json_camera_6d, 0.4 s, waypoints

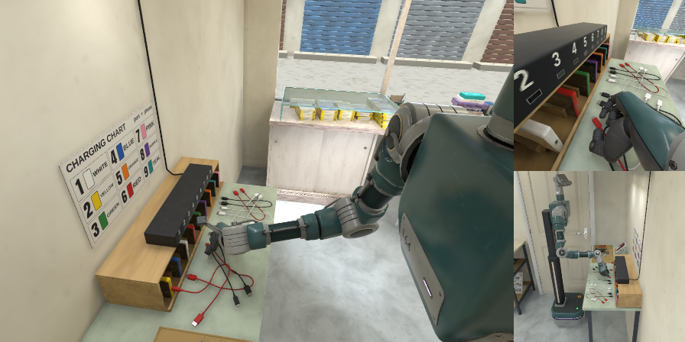R -157 245 927, -55 66 51, 15 -53 84, 10, tips 17 29 106, 18 65 108, 6 43 74, -10 40 66, -21 39 59. Base. Camera 731, 3 -84 -54
{"arm": {"position": [-0.157, 0.245, 0.927], "rotation": [-0.820, -0.540, -0.190, 0.153, -0.526, 0.837], "gripper": 0.010, "thumb": [0.017, 0.029, 0.106], "index": [0.018, 0.065, 0.108], "middle": [0.006, 0.043, 0.074], "ring": [-0.010, 0.040, 0.066], "little": [-0.021, 0.039, 0.059]}, "base": [0.000, 0.000, 0.000]}

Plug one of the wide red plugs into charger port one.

{"arm": {"position": [-0.168, 0.285, 0.843], "rotation": [-0.807, -0.584, -0.094, 0.274, -0.510, 0.815], "gripper": 0.011, "thumb": [0.017, 0.029, 0.106], "index": [0.018, 0.065, 0.108], "middle": [0.006, 0.044, 0.074], "ring": [-0.010, 0.040, 0.066], "little": [-0.021, 0.039, 0.059]}, "base": [0.000, 0.000, 0.001]}
